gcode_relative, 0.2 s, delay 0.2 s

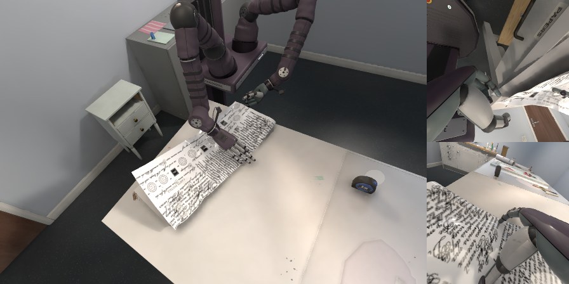R 350 -521 902, 11 30 -95, 98 -19 6, 114, tips 20 -44 126, 22 118 138, 4 171 116, -18 161 111, -41 136 96. L 263 -266 935, -56 -82 12, 23 -1 97, 23, tips 15 -14 139, 15 -69 141, 7 -35 80, -9 -32 70, -22 -31 62. Camera 664 -994 1754, -40 42 -81, 83 54 -13

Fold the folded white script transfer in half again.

T2 G91 G1 X13.8 Y23.8 Z2.4 A-0.2 B4.3 C0.5 S22.9
